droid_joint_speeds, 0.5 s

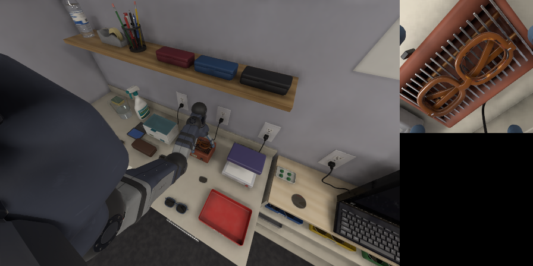R joints -102 34 75 0 -107 8, -99 483 122, -1 4 -100, -7 100 4, 150, tips 0 -86 147, 86 0 147, 0 86 147, -86 0 147. Torso joints 630. Base. Head 122 52. Camera 160 64 813, -33 53 -78, 85 53 0

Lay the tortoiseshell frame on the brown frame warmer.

[0.00, -0.48, 1.10, 0.02, -0.07, -0.02, 0.00, 0.000, 0.000, 0.000, 0.000, 0.000, 0.000, 0.000, 0.000, 0.000, 0.000, 0.000, 0.000, 0.000, 0.000, 0.000, 0.000, 0.00, 0.00]
